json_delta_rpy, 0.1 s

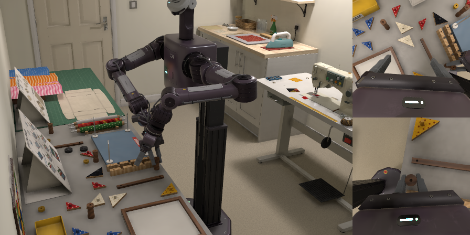R 279 195 54, -11 44 -89, 97 26 1, 27. L 414 379 214, 37 -21 -91, -50 -87 0, 110. Base. Camera 818 1696 997, -36 -84 -41, -92 39 1

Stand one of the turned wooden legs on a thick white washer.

{"right": {"position": {"x": 0.3, "y": -0.2, "z": 19.6}, "grip": 0.00}}
